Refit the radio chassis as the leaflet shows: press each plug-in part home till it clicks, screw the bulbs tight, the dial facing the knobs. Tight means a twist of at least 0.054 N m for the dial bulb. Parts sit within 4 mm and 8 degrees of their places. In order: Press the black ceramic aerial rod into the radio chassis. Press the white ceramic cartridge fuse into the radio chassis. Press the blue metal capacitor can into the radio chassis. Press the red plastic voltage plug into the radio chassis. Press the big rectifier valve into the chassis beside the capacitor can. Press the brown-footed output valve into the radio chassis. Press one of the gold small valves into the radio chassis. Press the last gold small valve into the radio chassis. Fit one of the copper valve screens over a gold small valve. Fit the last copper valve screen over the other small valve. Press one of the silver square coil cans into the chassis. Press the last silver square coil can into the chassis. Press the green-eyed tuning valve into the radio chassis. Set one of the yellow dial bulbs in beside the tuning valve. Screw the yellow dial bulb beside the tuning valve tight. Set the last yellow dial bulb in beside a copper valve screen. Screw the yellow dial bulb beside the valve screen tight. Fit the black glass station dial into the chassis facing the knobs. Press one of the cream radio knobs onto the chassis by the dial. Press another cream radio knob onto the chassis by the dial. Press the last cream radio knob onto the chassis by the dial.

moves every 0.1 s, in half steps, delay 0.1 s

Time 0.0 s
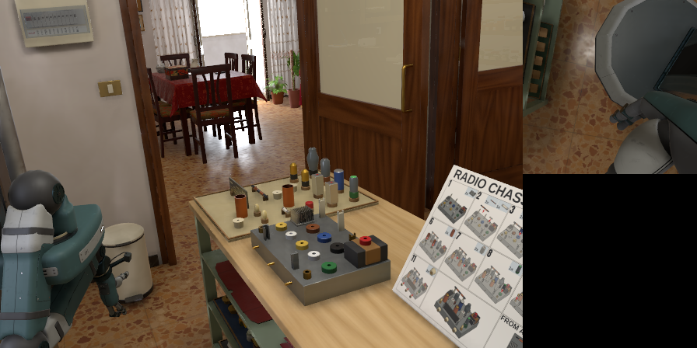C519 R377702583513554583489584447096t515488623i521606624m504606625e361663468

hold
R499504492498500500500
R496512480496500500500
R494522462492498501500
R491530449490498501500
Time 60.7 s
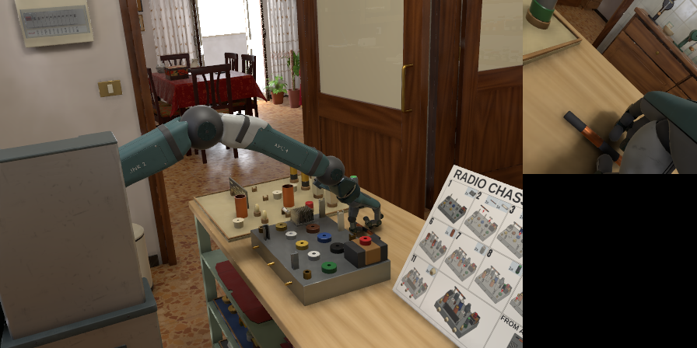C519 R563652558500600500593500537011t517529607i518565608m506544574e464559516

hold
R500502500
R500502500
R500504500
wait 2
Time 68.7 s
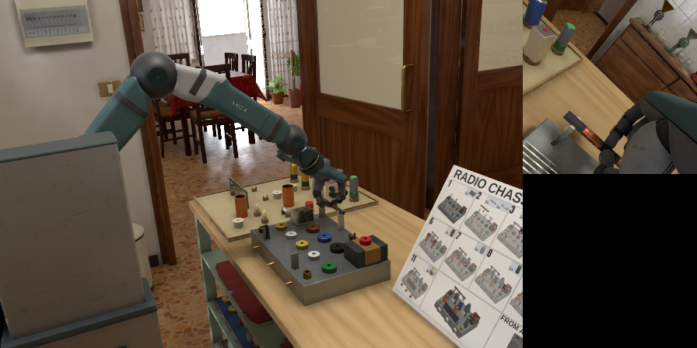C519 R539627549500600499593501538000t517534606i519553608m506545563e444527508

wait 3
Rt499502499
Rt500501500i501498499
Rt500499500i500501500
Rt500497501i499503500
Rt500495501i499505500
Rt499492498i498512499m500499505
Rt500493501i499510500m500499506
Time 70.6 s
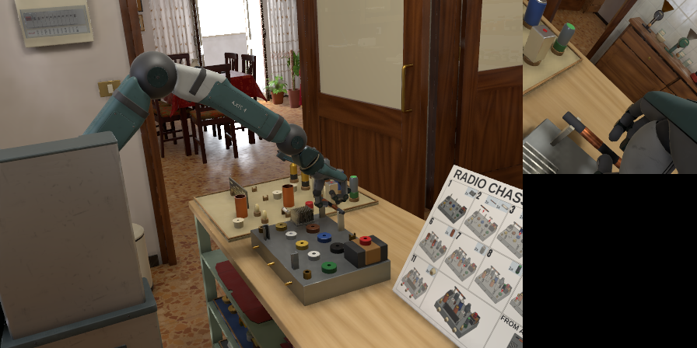C519 R539626549500600499593501537011t517528606i517566608m506543574e444527507

R500482500
R498478500
R494472498502502501500
R489468495
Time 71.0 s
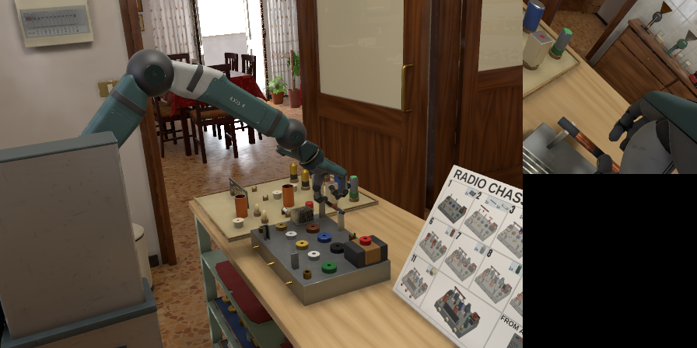C519 R539622548500600499593500537011t517528606i517566608m506543574e442525507

R485470494
R482474491
R480478491500500500500
R480484491
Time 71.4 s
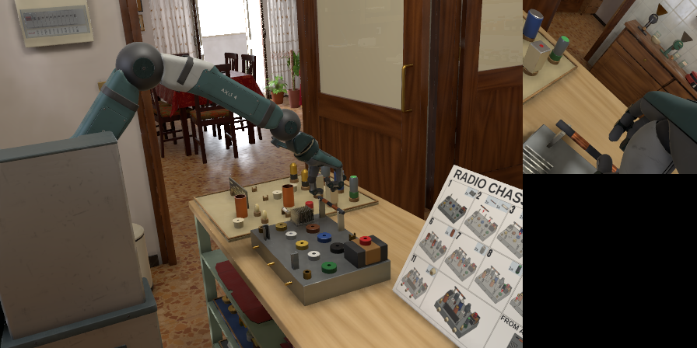C519 R535616547500600500593500536011t517528606i517566608m506543574e437521505

R483488494
R487492495
hold
hold
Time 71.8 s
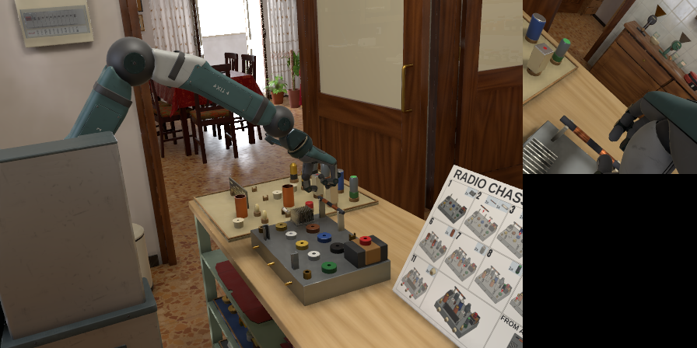C519 R532614546500600500593500536011t517528606i517566608m506543574e435519504

hold
hold
B507500500
B520500500
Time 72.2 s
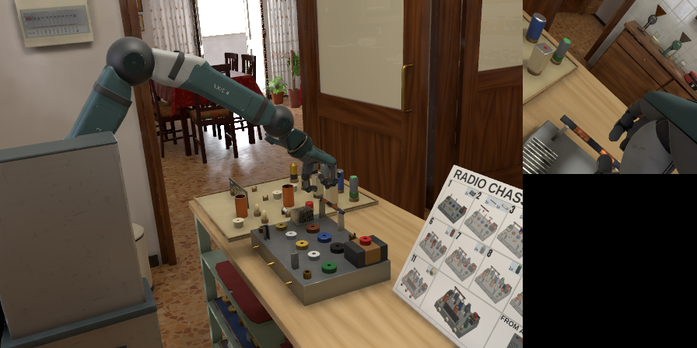C519 R532614546500600500593500536011t517528606i517566608m506543574e434519505

B535500500
B547500500
B554500500
B558500500
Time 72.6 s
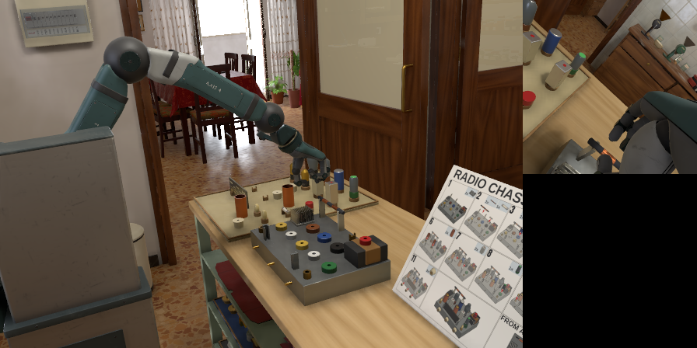C519 R525614564500600500593500536011t517528606i517566608m506543574e427519522

B558500500
B553500500
B543500500
B530500500
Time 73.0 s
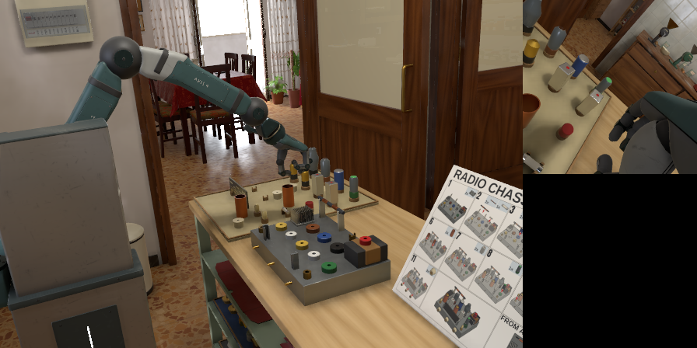C519 R516614585500600500593500537011t517528606i517566608m506543574e418519542

B515500500
hold
hold
hold
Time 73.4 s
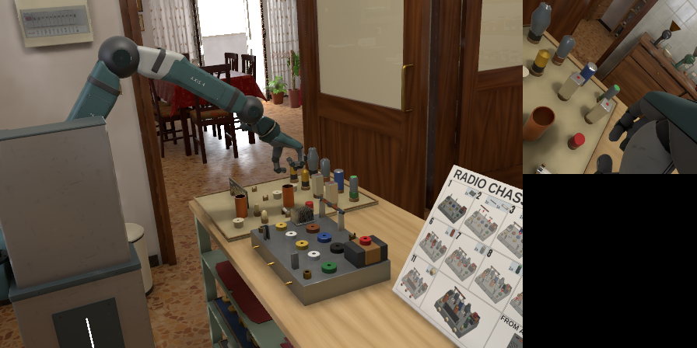C519 R515614588500600500593500536011t517528606i517566608m506543574e417519546

hold
R498508501
R496518501
R490530506500498500500
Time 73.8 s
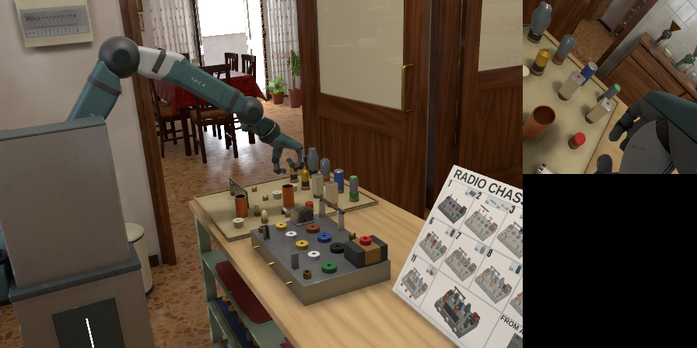C519 R514616588500600500593500537011t517528606i517566608m506543574e417520546

R489540510
R487550509500498500500
R485556509
R485560509500498500500
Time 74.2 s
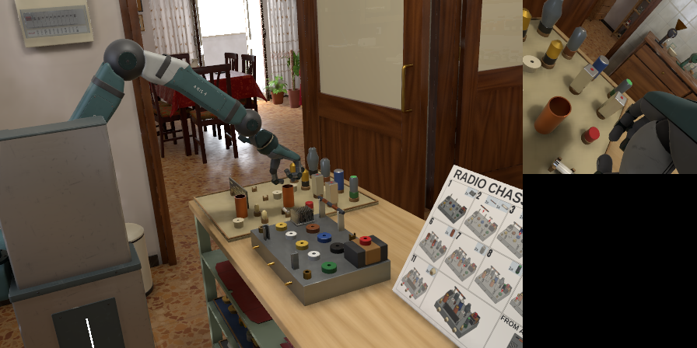C519 R511626590500600500592500538011t517528606i517566608m506543574e420522548

R488562507
R493556504
R497546503
R498534501
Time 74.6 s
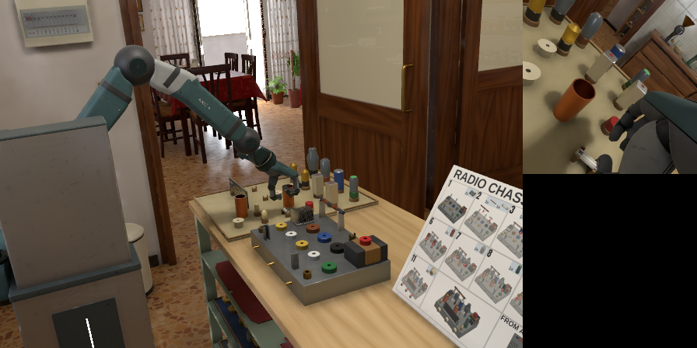C519 R510638591500600500592500539011t517528606i517566608m506543574e425526551

R498526499500500500500
hold
R500504500
hold
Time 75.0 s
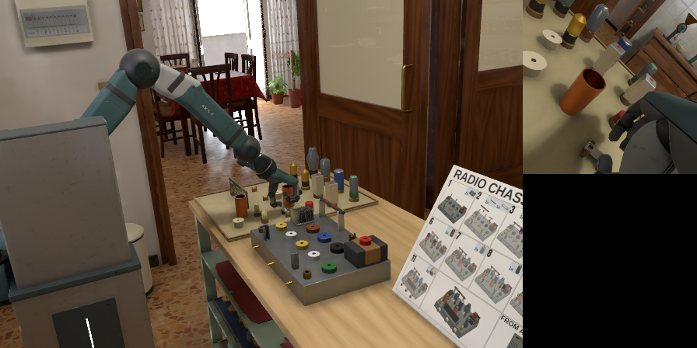C519 R509642591499600500592500539011t517528606i517566608m506543574e426528551

hold
R500506500
R500514500
R500518500
R500518500
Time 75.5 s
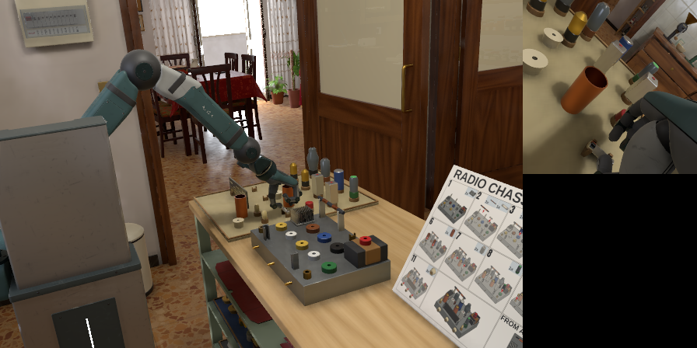C519 R509644591499600500592501539011t517528606i517566608m506543574e427529552

R500518500
R500516500
R500510500
hold
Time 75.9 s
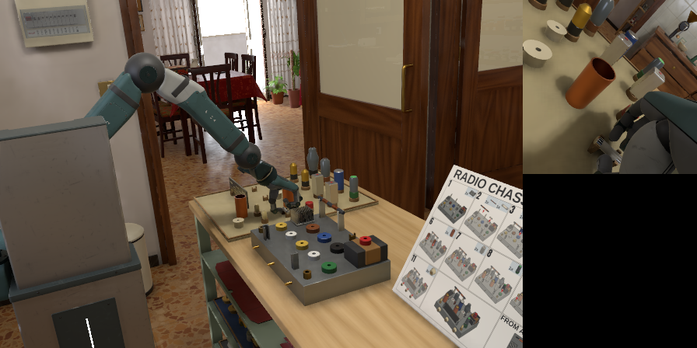C519 R509648591499600500592501539011t517528606i517566608m506543574e429531553

R500500500
hold
Rt501504500i501495500
hold
Rt500504500i500495500
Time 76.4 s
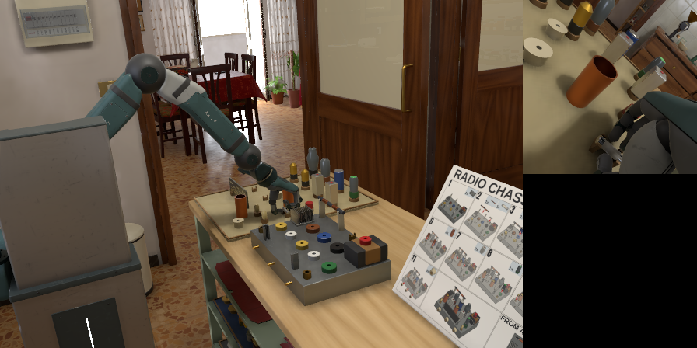C519 R510648591499600500592500539007t518531606i518562608m506543574e429531553

Ri501495500
Rt500502500i501495500
Rt500502500i501494500
Rt500503500i500495500
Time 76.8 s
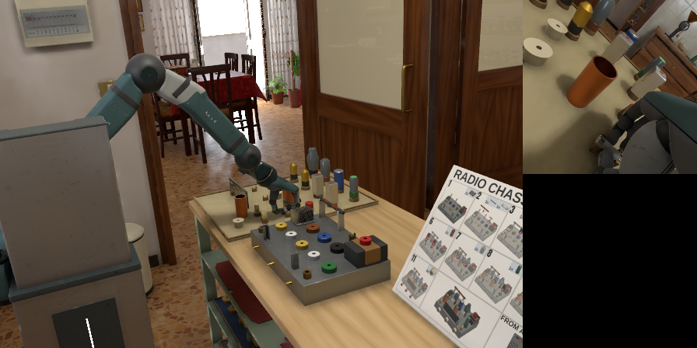C519 R510648591500600500592500539001t518534607i519557608m506544574e429531553

Rt500499500i500499499
Rt500501499i500498498m500500499
Rt501503498i501496497m500500497
Rt501505497i501495497
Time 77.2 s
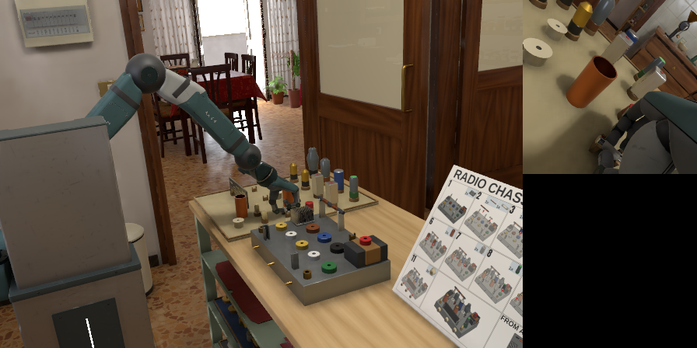C519 R510648591499600500592501539000t518534606i519556608m506544573e429531553

Rm500500497
Rt500505498i501494497m500500497
Rm500500497
Rm500500497
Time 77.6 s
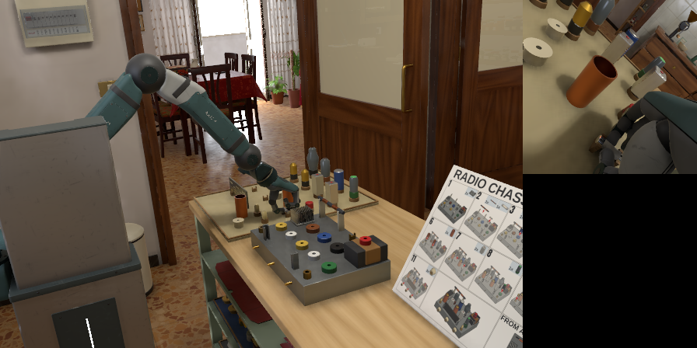C519 R510648591499600500592500539000t518535606i519555608m507544569e429531553

R500498500m500500497
R500492500
R500482500m500500497
R500472500
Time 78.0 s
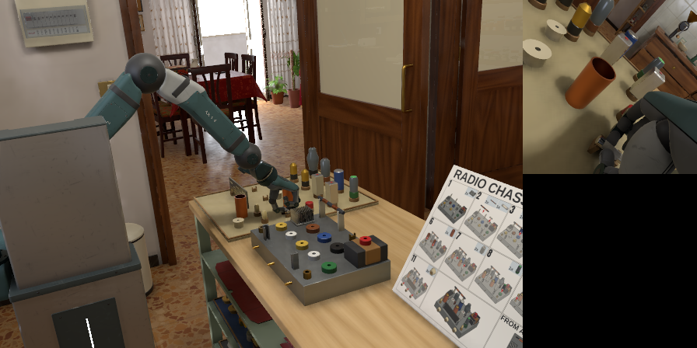C519 R510646591500600500592500539000t518535606i519555608m507544566e428530552

R500464500
R500454500m500501498
R500448500
R502442501
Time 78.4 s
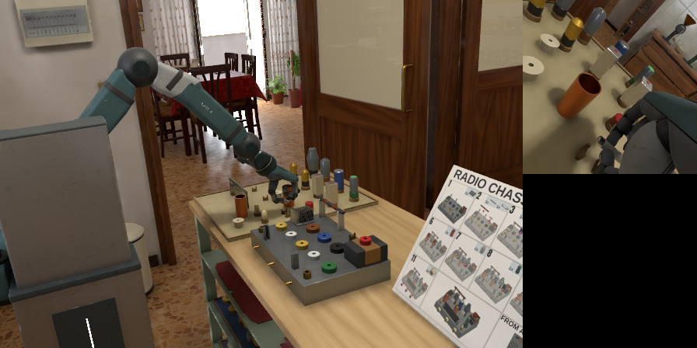C519 R510636591500600500592500539000t518535606i519555608m507545563e424526550

R501442502
R503444503
R505446505
R507452506
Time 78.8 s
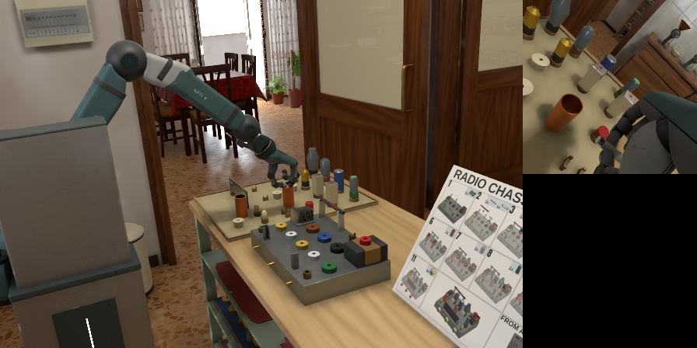C519 R510624591500600500592500539000t518535606i519555608m507545563e419521548

R507460504
R507470504
R507478504
R503488503
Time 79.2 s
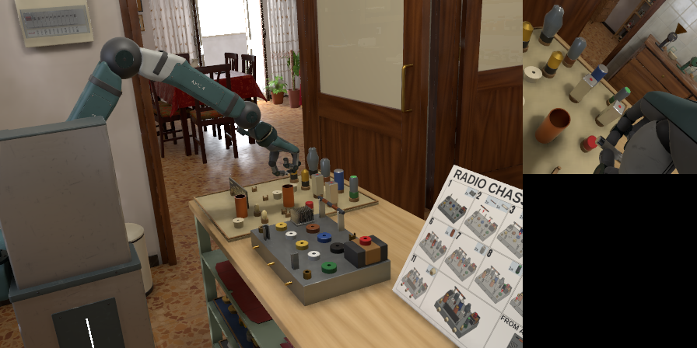C519 R512617592499600500592500539000t518535606i519555608m507545563e417520548

hold
hold
hold
B498500500
B490500500
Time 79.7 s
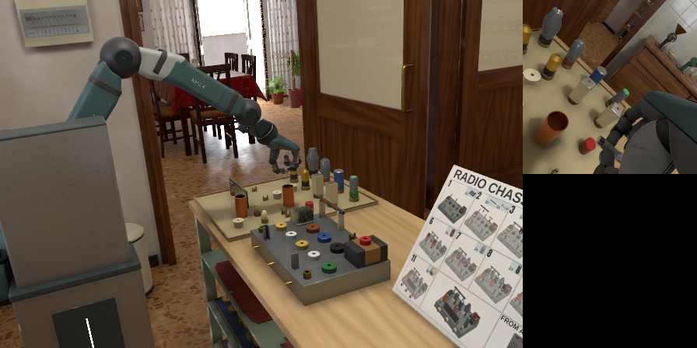C519 R512617592499600500592500539000t518535606i519555608m507545563e417520547

B478500500
B467500500
B457500500
B448500500
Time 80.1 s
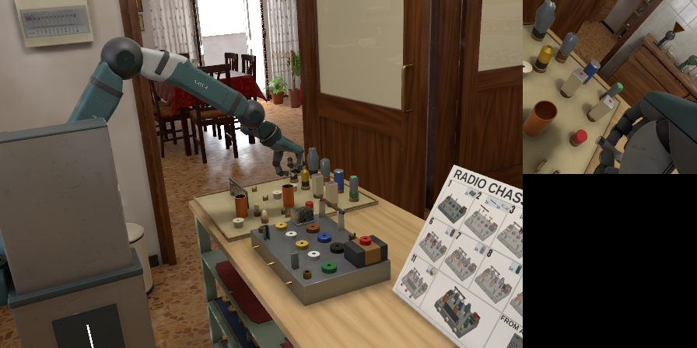C519 R516617583499600500592500539000t518535606i519555608m507545563e422520535

B441500500
B437500500
B434500500
B434500500
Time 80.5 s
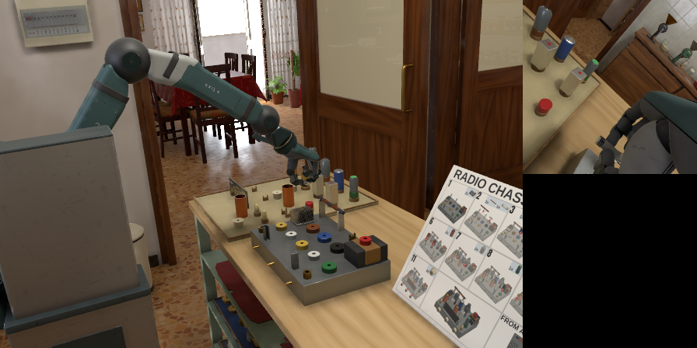C519 R526617559499600500592500539000t518535606i519555608m507545563e433520511

B435500500
B439500500
B444500500
R500500502 B451500500
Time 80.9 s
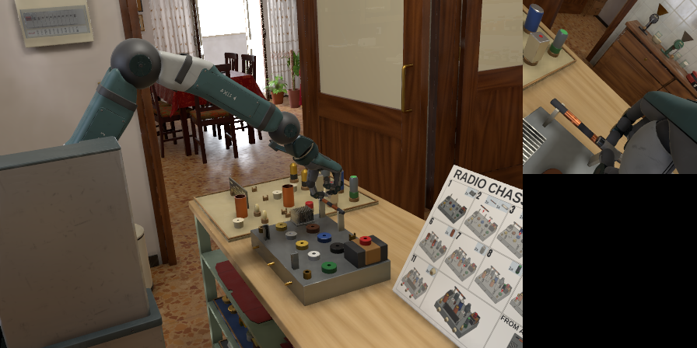C519 R537617534499600500592500539000t518535606i519555608m507545563e443520486

B460500500
B471500500
B482500500
hold
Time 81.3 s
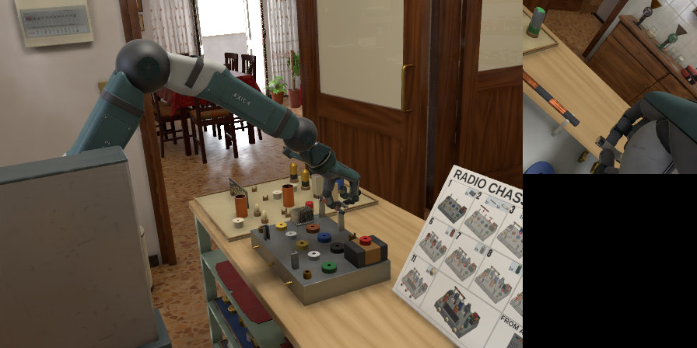C519 R543617519499600500592500539000t518535606i519555608m507545563e448520474

R500500502
hold
hold
hold
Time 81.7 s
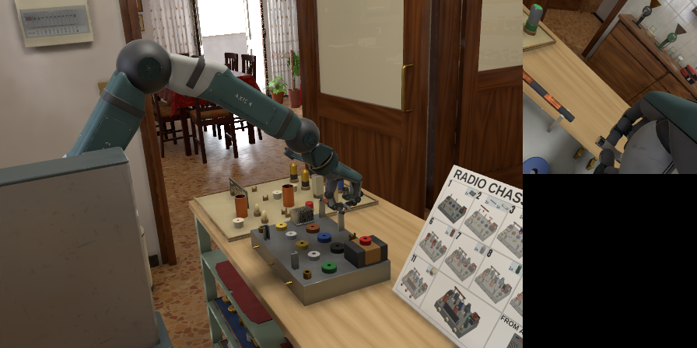C519 R543617519499600500592500539000t518535606i519555608m507545563e448520474

R504506501
R508512502
R510518501
R513524499
